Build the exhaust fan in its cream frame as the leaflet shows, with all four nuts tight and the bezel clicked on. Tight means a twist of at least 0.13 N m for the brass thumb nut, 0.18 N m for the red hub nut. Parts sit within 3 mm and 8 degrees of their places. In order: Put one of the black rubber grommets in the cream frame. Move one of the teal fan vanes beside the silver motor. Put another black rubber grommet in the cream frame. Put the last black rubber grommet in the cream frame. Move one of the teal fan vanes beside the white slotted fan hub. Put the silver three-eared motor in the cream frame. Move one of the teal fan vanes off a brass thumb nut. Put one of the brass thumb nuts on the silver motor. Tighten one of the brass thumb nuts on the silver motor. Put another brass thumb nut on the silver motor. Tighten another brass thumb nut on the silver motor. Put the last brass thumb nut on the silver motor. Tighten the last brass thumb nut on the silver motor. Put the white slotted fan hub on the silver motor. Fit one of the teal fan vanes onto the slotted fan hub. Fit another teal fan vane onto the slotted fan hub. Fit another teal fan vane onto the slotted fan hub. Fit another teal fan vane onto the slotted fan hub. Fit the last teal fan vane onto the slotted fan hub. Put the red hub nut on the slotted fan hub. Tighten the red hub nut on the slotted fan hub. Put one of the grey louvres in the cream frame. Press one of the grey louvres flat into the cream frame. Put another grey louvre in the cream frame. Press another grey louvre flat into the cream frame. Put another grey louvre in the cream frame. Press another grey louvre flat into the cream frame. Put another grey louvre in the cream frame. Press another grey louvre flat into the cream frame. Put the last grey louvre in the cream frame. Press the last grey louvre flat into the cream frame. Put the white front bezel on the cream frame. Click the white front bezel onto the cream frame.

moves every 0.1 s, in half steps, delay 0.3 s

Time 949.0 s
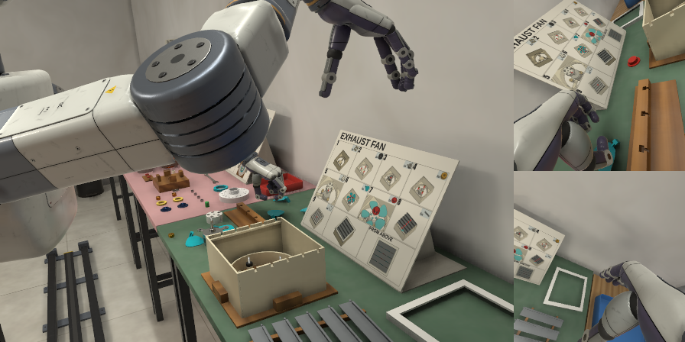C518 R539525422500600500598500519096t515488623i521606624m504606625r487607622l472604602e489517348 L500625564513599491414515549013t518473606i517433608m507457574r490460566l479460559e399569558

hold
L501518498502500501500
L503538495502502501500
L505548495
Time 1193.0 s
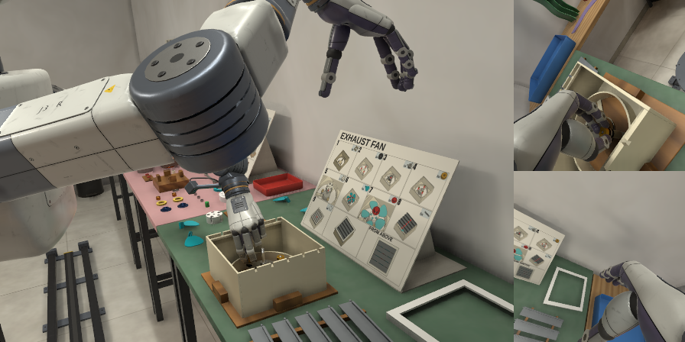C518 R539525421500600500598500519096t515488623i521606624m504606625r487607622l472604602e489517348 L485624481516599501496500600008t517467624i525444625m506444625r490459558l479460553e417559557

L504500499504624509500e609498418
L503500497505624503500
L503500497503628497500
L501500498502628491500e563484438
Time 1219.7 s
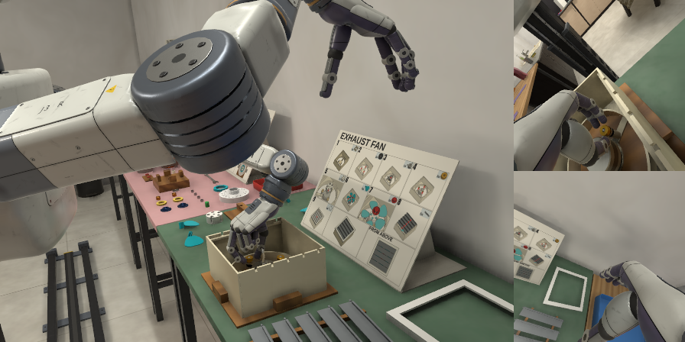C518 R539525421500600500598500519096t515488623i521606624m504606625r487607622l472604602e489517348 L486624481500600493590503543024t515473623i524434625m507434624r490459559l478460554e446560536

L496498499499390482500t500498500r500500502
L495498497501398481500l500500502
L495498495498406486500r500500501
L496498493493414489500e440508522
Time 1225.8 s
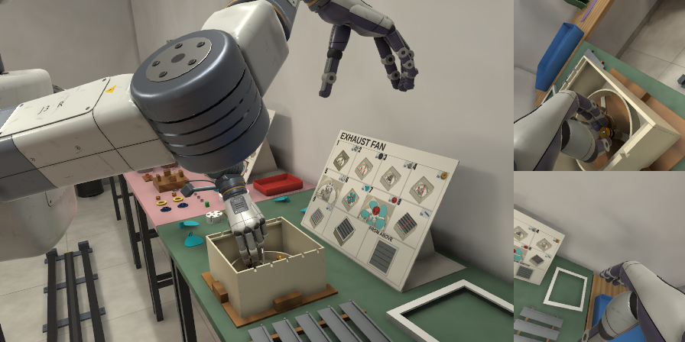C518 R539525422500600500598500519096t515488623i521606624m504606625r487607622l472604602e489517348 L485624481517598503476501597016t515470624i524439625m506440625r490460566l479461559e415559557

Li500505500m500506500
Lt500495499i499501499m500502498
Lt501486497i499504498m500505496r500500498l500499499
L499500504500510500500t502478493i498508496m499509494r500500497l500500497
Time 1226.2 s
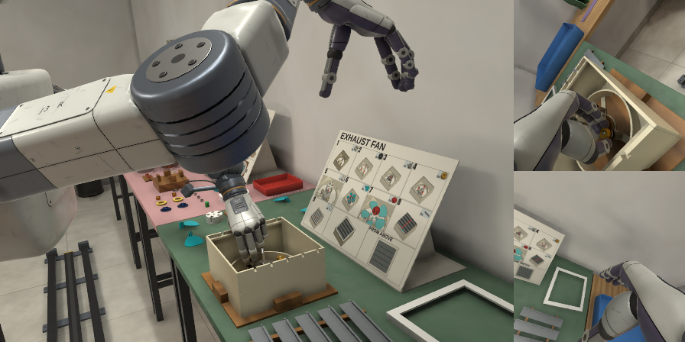C518 R539525421500600500598500519096t515488623i521606624m504606625r487607622l472604602e489517348 L485624481517598503476501597013t515472624i524443626m506445626r490460566l479461559e415559557

L499500502502530501500t502478493i498511496m499511495l501500497
L501500502501554504500t502479493i497512495m499512494r500500497l501500497
L502500501498570509500i497513495r500500497
L503500503497578513500m499510495l500500498
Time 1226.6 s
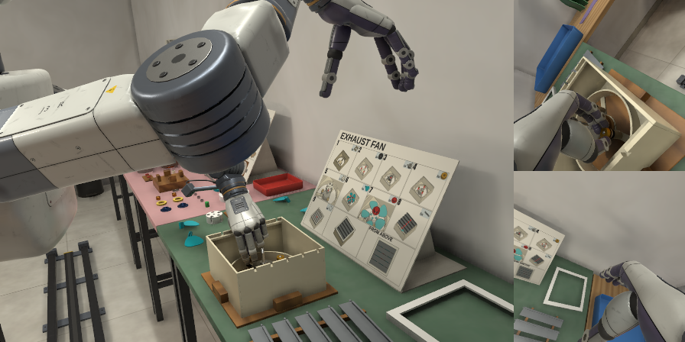C518 R539525422500600500598500519096t515488623i521606624m504606625r487607622l472604602e489517348 L485624481518598503480501598009t515468624i524443625m506446625r490460564l479461557e415559557

L503500503498582517500r500500497l500500498
L504500501502584514500t497486495i498511496m499505497l500500498e583504447
L504500499503582510500t495486496m500504498r500499497l500499498
L502500499503582503500t493487496l500499498
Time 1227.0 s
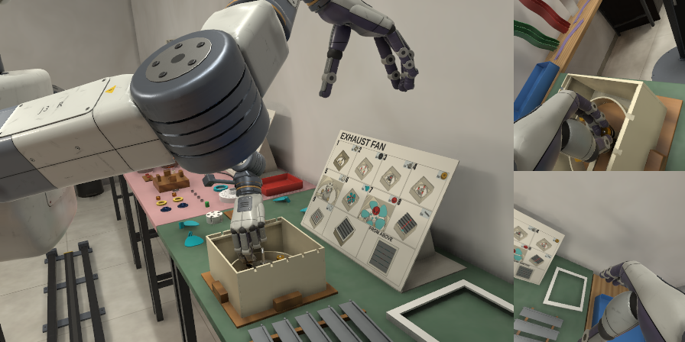C518 R539525421500600500598500519096t515488623i521606624m504606625r487607622l472604602e489517348 L485624481511599495526502597007t519468624i524443625m506449624r490460561l479461555e423561553

L500500500502582501500t491484494i497514494
L501502502502568499500t491481493i497516493r499499499l500499499
L501500502502540499500t497484494i498516494m500497502r499499499
Lt498482494i497518493m500498502l500499499
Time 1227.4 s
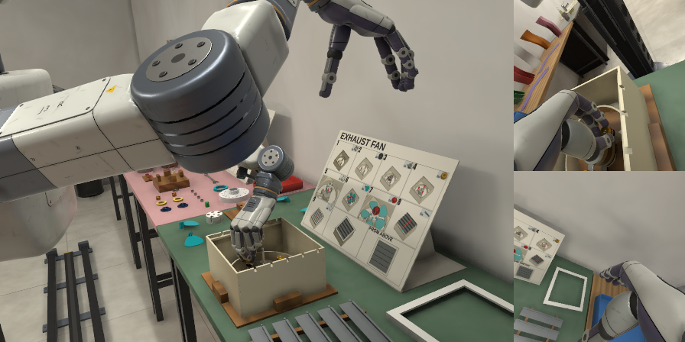C518 R539525421500600500598500519096t515488623i521606624m504606625r487607622l472604602e489517348 L486624481502600492573504568006t518467624i524441626m505453622r491459558l479460552e438562543

Lt503487495m500503498r500499499
Lt504485495i495519493m500507497
Lt503488496i497516494m500505497
Lt501495499i500506498m500502500
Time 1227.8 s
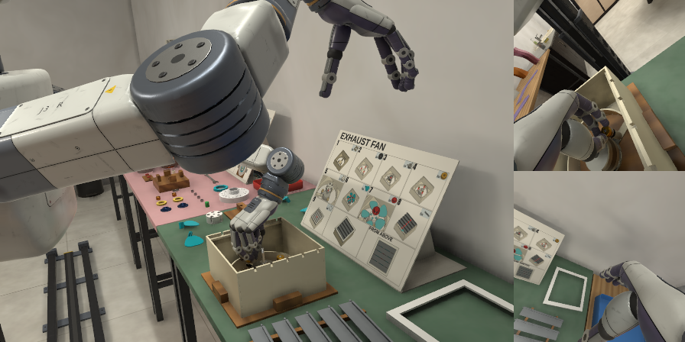C518 R539525421500600500598500519096t515488623i521606624m504606625r487607622l472604602e489517348 L486624481500600493587504549001t511463622i524441626m505453622r490459557l478459551e444562537

Lt499500500i501499500m499498501r500501500
Lt499502500i500497500m499496501
Lt500504499i500495499m500494500
L501504502t502513500i500488499m500479502r500501504l500500503
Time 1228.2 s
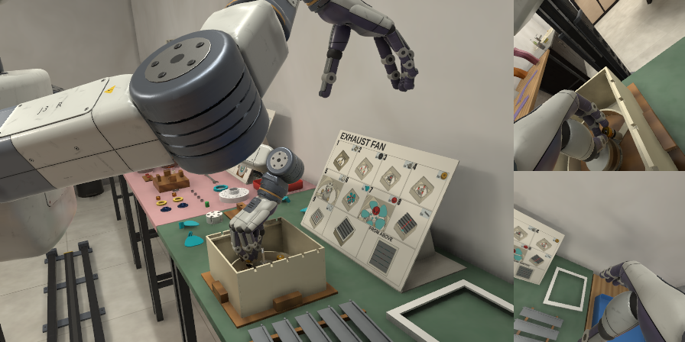C518 R539525421500600500598500519096t515488623i521606624m504606625r487607622l472604602e489517348 L485624481500600493587504549002t512464623i524441626m506454622r490458556l478459551e444562537

Lt503512501m500477502l500501503
Lt503506502i500495500m500476504r500501507l501502506
Li500501500m501491502l500501503
Lm501500502r500500504l500500503
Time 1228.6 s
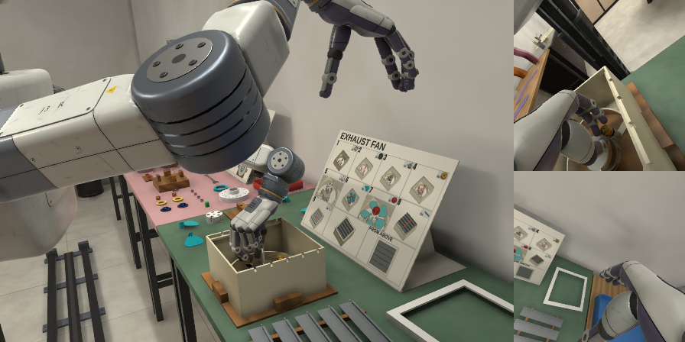C518 R539525421500600500598500519096t515488623i521606624m504606625r487607622l472604602e489517348 L486624481500600493587504549020t512472623i524432626m506442623r490460558l478459552e444562537

L500500500500498500500m501504501r500500502l500500502e502494501
L500500500500484500500r500500502e492494510
L500498500500470500500
L500490500500474500500l500500501
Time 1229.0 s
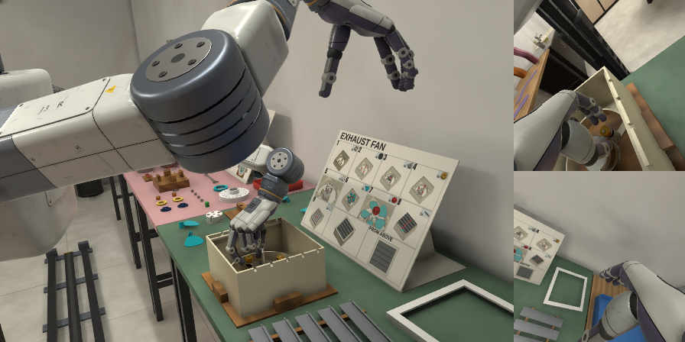C518 R539525422500600500598500519096t515488623i521606624m504606625r487607622l472604602e489517348 L486624481500600493587503549031t514475624i524430626m506429626r490460564l478460557e444562537

L500478500
L500472500
L500474500
L499484498l501501501
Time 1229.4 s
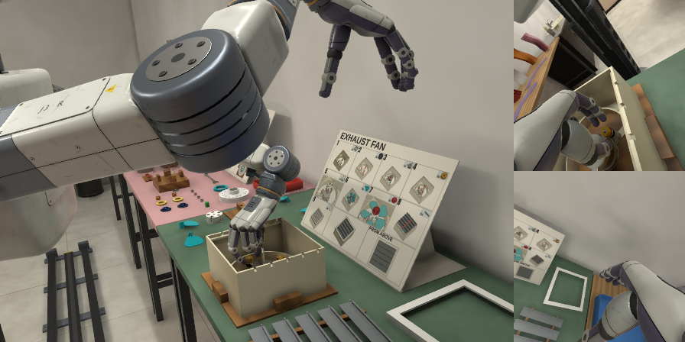C518 R539525422500600500598500519096t515488623i521606624m504606625r487607622l472604602e489517348 L486623481501600493579503561030t514475624i524431626m507431626r490460566l478460558e442561540

hold
hold
L500500500
hold
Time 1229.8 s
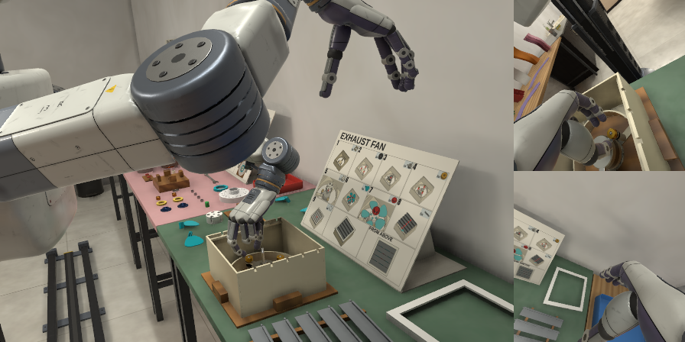C518 R539525421500600500598500519096t515488623i521606624m504606625r487607622l472604602e489517348 L486619481501600493579503561030t514475624i524431626m507431626r490460566l479461559e442559541

L500486500
L500460500500498500500
L500438500
L500436500
L500448500e504474507
L500474500
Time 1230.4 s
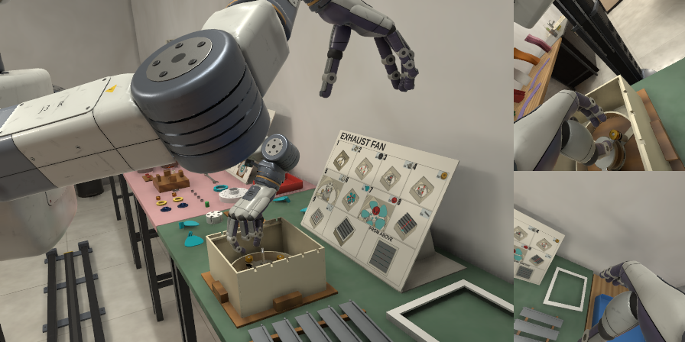C518 R539525421500600500598500519096t515488623i521606624m504606625r487607622l472604602e489517348 L486617481501600493579504561030t514475624i524431626m507431626r490460566l479461560e442558541

hold
hold
L494490518500496500500t501504500i500496500m500496500
L487482538500490500500t501516500i500484500m500484500
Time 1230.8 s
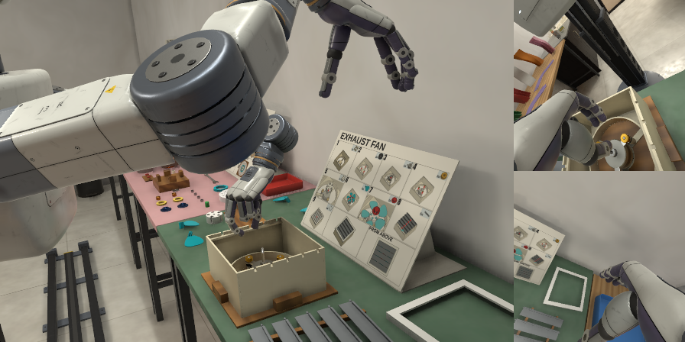C518 R539525421500600500598500519096t515488623i521606624m504606625r487607622l472604602e489517348 L486605481501600493578503562030t514475624i524431626m507431626r490460566l479461560e442554543

L479492570500480500500t500519500i500482500m500481500
L468510593502472501500
L464522607502468501500e414488557
L463526611502468501500e410486552
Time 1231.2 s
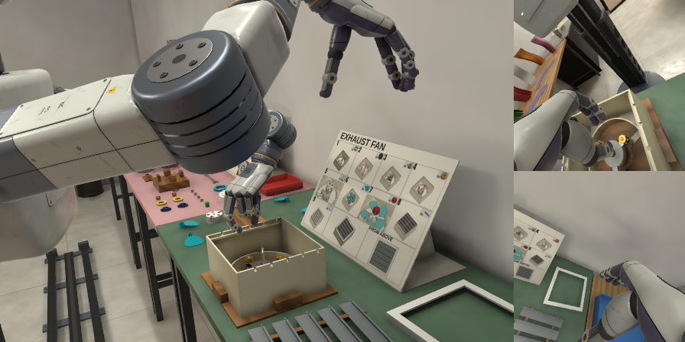C518 R539525421500600500598500519096t515488623i521606624m504606625r487607622l472604602e489517348 L485604484501600493577503564040t515480625i524425626m507426626r490460566l479461560e439553546

L465526610502468501500e411482546
L464524608502468501500
L464524608502468501500
L464524608502470501500
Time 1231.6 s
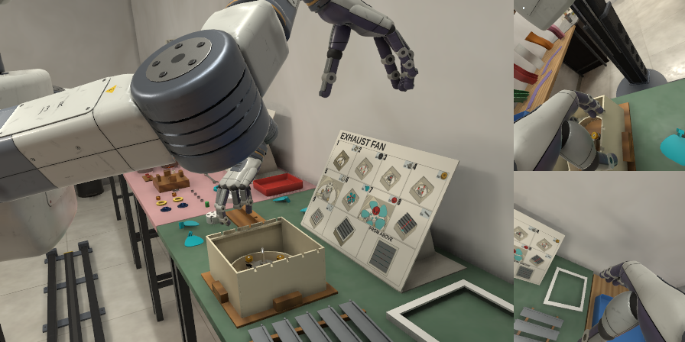C518 R539525422500600500598500519096t515488623i521606624m504606625r487607622l472604602e489517348 L478607504502600495562503578068t515495624i524412626m507412626r490460566l479461560e423551556

L465524610502468501500
L465524610502468501500
L465524610502468501500
L464526608502468501500
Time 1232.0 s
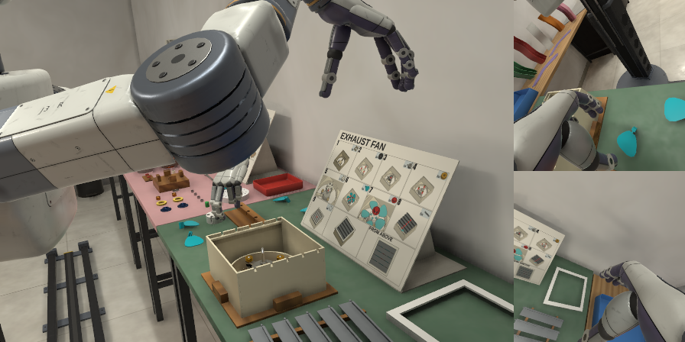C518 R539525421500600500598500519096t515488623i521606624m504606625r487607622l472604602e489517348 L471612525502600497544502590068t515495624i524412626m507412626r490460566l479461560e408548563

L465526610502468501500
L463526611502468501500
L464524608502468501500
L468524599502472501500e488492501
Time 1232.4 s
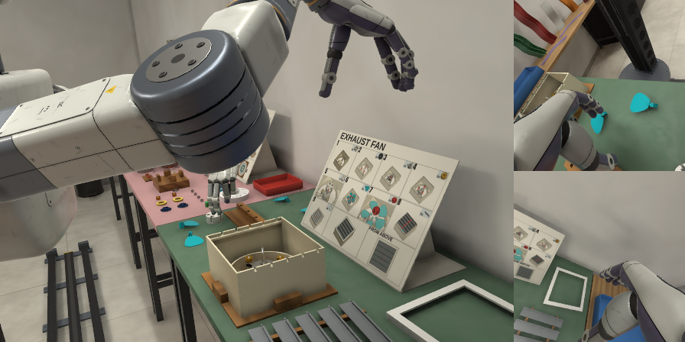C518 R539525421500600500598500519096t515488623i521606624m504606625r487607622l472604602e489517348 L464616546501600498523502597068t515495624i524412626m507412626r490460566l479461560e397546565

L477530572502480501500
L488534540502488501500
L495526514
hold
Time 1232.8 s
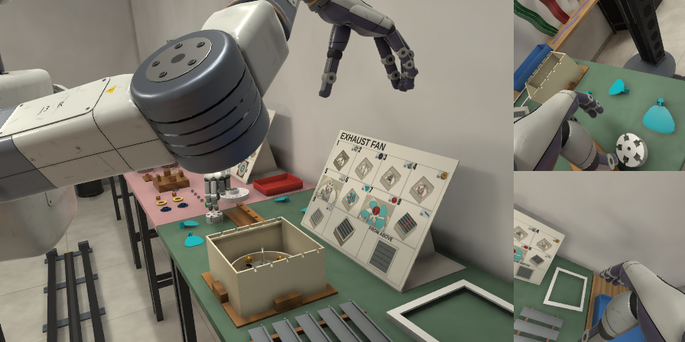C518 R539525422500600500598500519096t515488623i521606624m504606625r487607622l472604602e489517348 L457621567500600499502501600068t515495624i524412626m507412626r490460566l479461560e392545566

hold
L499500498
hold
L499510498
